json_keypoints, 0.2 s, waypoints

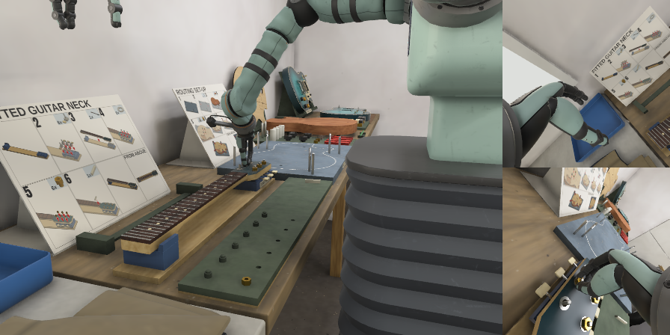R 483 -325 59, 0 0 -100, 7 -100 0, 1, tips 12 32 104, 20 48 105, 5 44 104. L 501 255 389, 0 0 -100, -100 0 0, 70, tips 12 2 105, 18 -80 105, 3 -81 105. Base. Camera 77 774 329, 32 -92 -24, -94 -33 0
{"right": {"points": [483.2, -325.0, 178.7, 482.3, -314.3, 58.7, 483.8, -335.5, 58.6], "thumb": [11.9, 32.0, 104.1], "index": [20.3, 47.5, 105.3], "middle": [4.9, 44.2, 104.2]}, "left": {"points": [500.4, 255.1, 509.3, 456.0, 255.0, 389.1, 545.8, 254.8, 389.5], "thumb": [12.2, 2.0, 104.7], "index": [17.5, -80.2, 105.3], "middle": [3.4, -80.6, 105.4]}, "base": [0.0, 0.0, 0.000]}

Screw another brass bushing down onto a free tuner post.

{"right": {"points": [484.1, -325.0, 178.7, 483.3, -311.9, 58.7, 485.0, -337.8, 58.7], "thumb": [11.9, 29.5, 104.1], "index": [20.3, 50.6, 105.3], "middle": [5.0, 46.5, 104.3]}, "left": {"points": [500.8, 254.9, 509.1, 456.4, 254.8, 388.9, 546.2, 254.6, 389.3], "thumb": [12.3, 2.0, 104.8], "index": [17.5, -80.3, 105.3], "middle": [3.4, -80.8, 105.4]}, "base": [0.1, 0.0, 0.000]}
